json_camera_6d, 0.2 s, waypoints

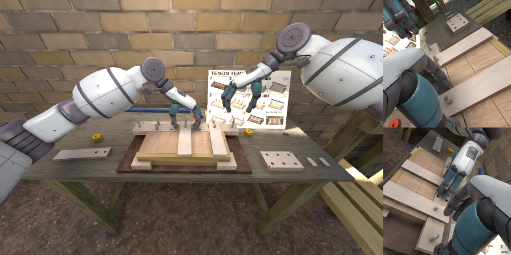R 195 -81 525, 0 80 60, -99 -8 10, 59, tips 21 19 153, 30 98 155, 6 98 154. L -27 -10 572, 0 82 57, -100 0 -1, 64, tips 21 -16 153, 30 -100 155, 5 -100 155. Camera 425, 0 -80 -60
{"right": {"position": [0.195, -0.081, 0.525], "rotation": [-0.128, 0.592, -0.796, -0.992, -0.077, 0.102], "gripper": 0.059, "thumb": [0.021, 0.019, 0.153], "index": [0.030, 0.098, 0.155], "middle": [0.006, 0.098, 0.154]}, "left": {"position": [-0.027, -0.010, 0.572], "rotation": [0.006, 0.567, -0.824, -1.000, 0.000, -0.007], "gripper": 0.064, "thumb": [0.021, -0.016, 0.153], "index": [0.030, -0.100, 0.155], "middle": [0.005, -0.100, 0.155]}}

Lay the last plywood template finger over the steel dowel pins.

{"right": {"position": [0.195, -0.081, 0.525], "rotation": [-0.128, 0.592, -0.796, -0.992, -0.077, 0.102], "gripper": 0.059, "thumb": [0.021, 0.019, 0.153], "index": [0.030, 0.098, 0.154], "middle": [0.006, 0.099, 0.154]}, "left": {"position": [-0.026, -0.016, 0.568], "rotation": [0.006, 0.567, -0.824, -1.000, 0.000, -0.007], "gripper": 0.063, "thumb": [0.021, -0.016, 0.153], "index": [0.030, -0.100, 0.155], "middle": [0.005, -0.100, 0.155]}}
